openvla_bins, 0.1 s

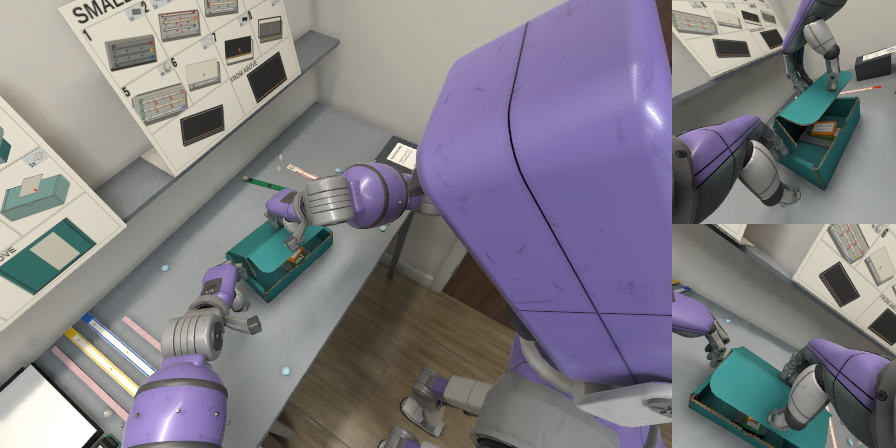R -103 16 731, -4 54 84, -73 -59 34, 46, tips 15 17 124, 21 77 125, 5 77 125, -12 78 122. L -195 140 724, 12 36 93, 24 90 -37, 47, tips 15 -16 125, 21 -78 126, 4 -77 126, -12 -78 121. Base. Camera 1620, 0 -56 -83

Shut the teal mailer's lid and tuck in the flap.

128 128 128 128 128 128 117 128 128 128 128 128 128 128 128 128 128 128 128 129 128 131 128 128 128 123 128 128 128 128 128 128 128 128 128 128 128 128 128 128 128
